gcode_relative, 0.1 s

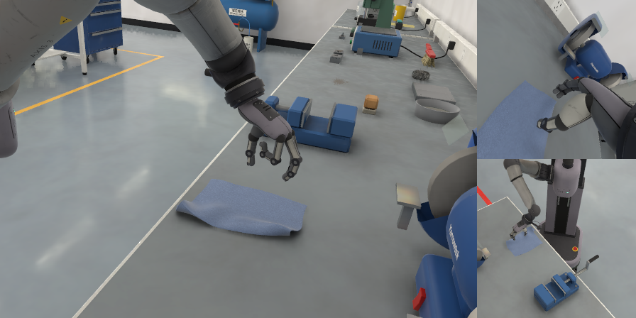R 495 -217 893, 0 0 -100, 53 -85 0, 56, tips 12 5 105, 19 74 105, 6 74 105, -8 34 55. Camera 161 -702 1197, 44 78 -45, 89 -45 8

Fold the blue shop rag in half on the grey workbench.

G91 G1 X-0.6 Y1.0 Z0.7 A0.0 B-0.1 C0.7 S56.5
